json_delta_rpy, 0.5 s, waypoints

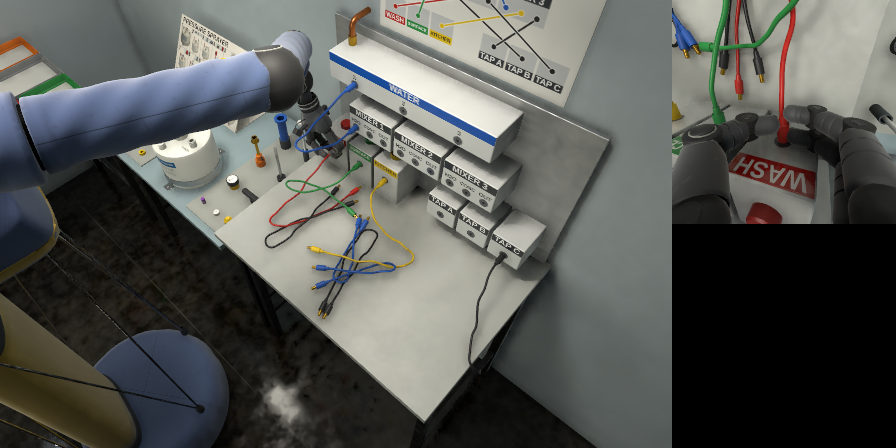R 889 -90 881, 11 -28 -95, -4 96 -28, 6, tips 0 -17 159, 15 8 161, -15 15 160. Base. Camera 255 -969 1961, 35 49 -80, 76 -64 -6

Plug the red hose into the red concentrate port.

{"arm": {"position": {"x": 5.6, "y": 0.5, "z": 2.0}, "rotation": {"roll": 0.0, "pitch": 0.0, "yaw": -0.1}, "grip": 0.00, "thumb": {"thumb_x": 0.0, "thumb_y": 4.9, "thumb_z": -2.3}, "index": {"index_x": 0.0, "index_y": -4.8, "index_z": -2.7}, "middle": {"middle_x": 0.0, "middle_y": -5.0, "middle_z": -1.8}}, "base": {"forward": -0.6, "left": 0.6, "turn_left": 0.0}}
